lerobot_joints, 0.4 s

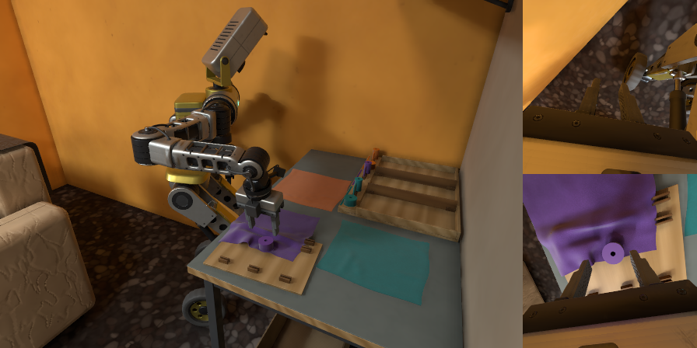R joints 87 123 -88 104 103 -87 -79, 194 -555 820, 10 19 -98, 87 -50 0, 62. L joints -62 15 0 125 0 -68 20, 30 288 510, -8 14 -99, 11 -98 -15, 30. Torso joints 266. Base. Camera 173 -1263 1321, 2 90 -44, 100 -3 -1
{"right_j1.pos": 87.3, "right_j2.pos": 122.9, "right_j3.pos": -88.2, "right_j4.pos": 104.4, "right_j5.pos": 103.3, "right_j6.pos": -87.0, "right_j7.pos": -79.1, "right_grip.pos": 56, "left_j1.pos": -62.2, "left_j2.pos": 14.5, "left_j3.pos": -0.2, "left_j4.pos": 124.9, "left_j5.pos": -0.3, "left_j6.pos": -68.4, "left_j7.pos": 19.6, "left_grip.pos": 27, "t1.pos": 266.0, "forward.pos": 0.0, "left.pos": 0.0, "turn_left.pos": 0.0}

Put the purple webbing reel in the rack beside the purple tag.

{"right_j1.pos": 87.0, "right_j2.pos": 121.8, "right_j3.pos": -92.3, "right_j4.pos": 104.3, "right_j5.pos": 102.3, "right_j6.pos": -82.7, "right_j7.pos": -79.2, "right_grip.pos": 56, "left_j1.pos": -62.2, "left_j2.pos": 14.5, "left_j3.pos": -0.2, "left_j4.pos": 124.9, "left_j5.pos": -0.3, "left_j6.pos": -68.4, "left_j7.pos": 19.6, "left_grip.pos": 27, "t1.pos": 266.0, "forward.pos": 0.0, "left.pos": 0.0, "turn_left.pos": 0.0}
